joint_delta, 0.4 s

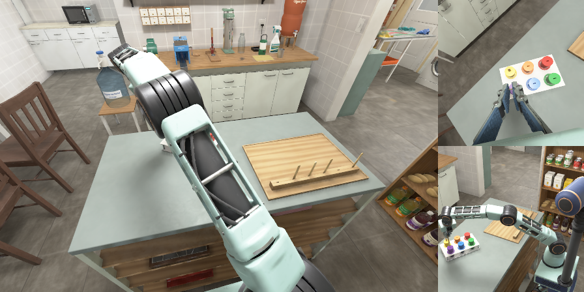R joints -28 49 -11 50 -14 67 59, 726 180 216, 37 -25 -90, -55 -83 1, 9. Torso joints 379. Base. Camera 1 116 643, 72 -17 -67, -23 -97 0

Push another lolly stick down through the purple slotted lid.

R501505499517499478504491 B500500500
